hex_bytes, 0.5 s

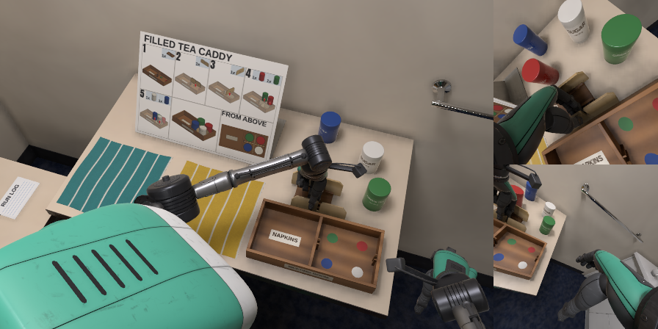R 360 876 317, 0 100 0, 51 0 86, 96, tips 15 -12 123, 21 106 124, 4 106 125, -13 107 122, -28 104 102. L 167 1031 589, -14 89 -44, -27 -46 -85, 1, tips 15 -40 125, 24 -56 126, 6 -56 126, -10 -40 61, -21 -40 56. Base. Camera 1072, 0 82 57, 100 0 0

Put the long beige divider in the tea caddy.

8008008008008008000008008008008008008008008008008008008008008008007FF7FD792800800800FFF8008008008008008008008008008017F57E57FB7ED7E6800800800
